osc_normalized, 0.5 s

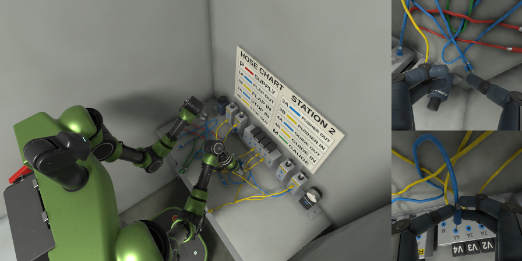R 584 -9 87, 50 0 -87, 12 99 7, 5, tips 0 -11 127, 12 11 131, -12 12 130. L 571 333 125, 39 0 -92, -46 87 -19, 25, tips 0 22 130, 12 -20 131, -12 -20 131. Base. Camera 212 -380 1277, 22 48 -85, 83 -54 -10

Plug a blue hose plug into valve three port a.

[0.091, 0.002, 0.001, -0.026, 0.137, 0.044, 1.00, 0.000, 0.000, 0.000, 0.000, 0.000, 0.000, 0.000, 0.000, 0.000, 0.000, 0.000, 0.000, 0.000, 0.000, 0.000, 0.61, 0.000, 0.000, 0.000, 0.000, 0.000, 0.000, 0.000, 0.000, 0.000, 0.000, 0.000, 0.000]
